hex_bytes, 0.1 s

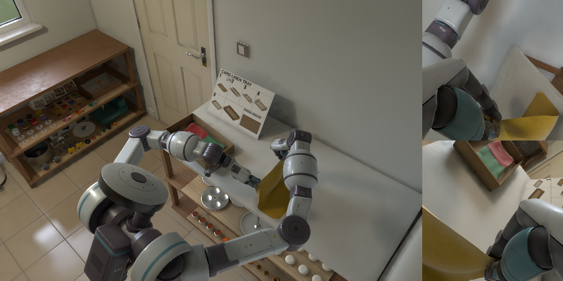R 293 1346 1201, 25 96 14, -73 9 68, 0, tips 18 47 155, 30 61 154, 6 63 155. L 128 1335 1038, 59 79 19, -61 28 74, 0, tips 20 -51 152, 30 -68 155, 6 -63 153. Base. Camera 2293, -4 71 71, 100 6 0

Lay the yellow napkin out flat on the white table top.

8118548448107F57F5FF980080080080080080080080080082285E827800800800FFF800800800800800800800800800800800800
